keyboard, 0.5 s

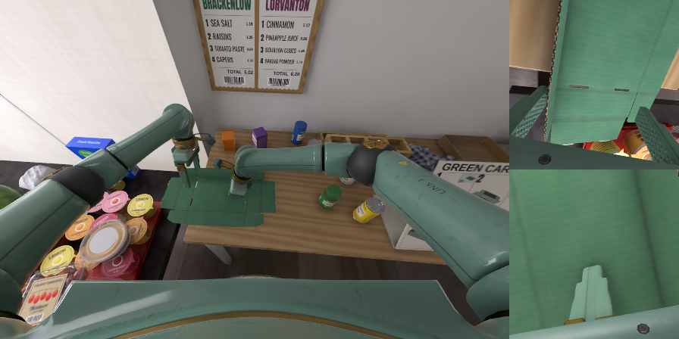R -86 573 307, -34 94 2, 4 0 100, 0. L -230 521 350, -2 94 -35, -4 -35 -94, 100. Base. Head 0 54. Camera 589, 0 81 58, 100 0 0

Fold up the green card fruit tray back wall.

L> f1 w11 x1
